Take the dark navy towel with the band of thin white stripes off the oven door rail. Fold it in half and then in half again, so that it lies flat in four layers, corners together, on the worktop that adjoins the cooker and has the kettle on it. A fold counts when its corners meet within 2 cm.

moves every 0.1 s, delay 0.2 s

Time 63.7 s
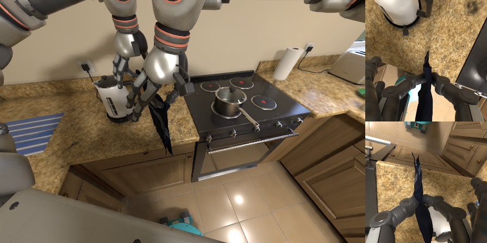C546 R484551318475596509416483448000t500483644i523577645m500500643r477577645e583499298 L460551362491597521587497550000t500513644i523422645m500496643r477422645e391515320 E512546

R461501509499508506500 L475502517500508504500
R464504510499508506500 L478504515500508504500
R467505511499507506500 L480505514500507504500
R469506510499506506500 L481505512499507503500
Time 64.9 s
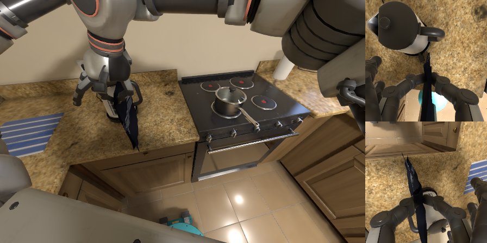C546 R449553326463592511410467471000t500483644i523577645m500500643r477577645e552503301 L437553376486597521596508525000t500513644i523422645m500496643r477422645e382521315 E512546

hold
hold
R500500500
R504501501 L504501501
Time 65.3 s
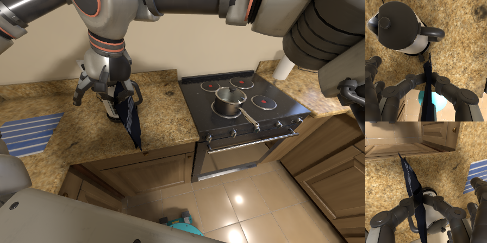C546 R449553326462592511410466471000t500483644i523577645m500500643r477577645e552504301 L437553376486597521596508525000t500513644i523422645m500496643r477422645e382521315 E512546

R511502502 L512502502
R522505505500500501500 L522505505500500501500
R533509508 L533509508500500502500
R540514510499500502500 L540514509500500502500
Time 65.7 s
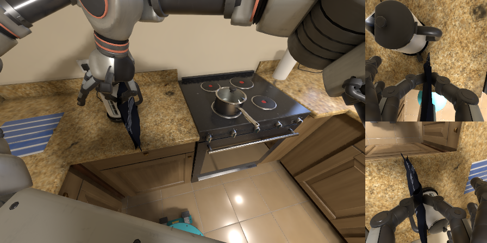C546 R452554326462592511410466471000t500483644i523577645m500500643r477577645e555504302 L441554376486597521596508525000t500513644i523422645m500496643r477422645e384521316 E512546

R543519510499499502500 L542519509500500502500
R541526509499499502500 L541526510500499502500e533500519
R537532508499500502500 L538531509500499502500
R535536508499500502500 L535535508499500502500
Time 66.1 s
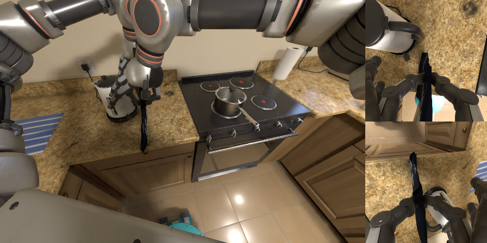C546 R469561331459591511412463471000t500483644i523577645m500500643r477577645e571507304 L457561380483596521596512526000t500513644i523422645m500496643r477422645e395520324 E512546

R534538507499499502500 L533538507499500502500
R533539507499499502500 L532540508500499502500
R532539508499499502500 L532540507500499502500
R532539507499499502500 L532539507500500502500
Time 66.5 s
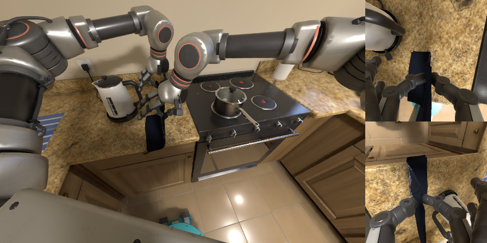C546 R484577334455589509413460471000t500483644i523577645m500500643r477577645e589516307 L472577384479596519595516526000t500513644i523422645m500496643r477422645e410524333 E512546

R533540506499500502500 L532539507500500502500
R532540507499500502500 L532539507500499502500
R532540507500500502500 L532539507500499502500
R531537507500500503500 L531538507500500502500
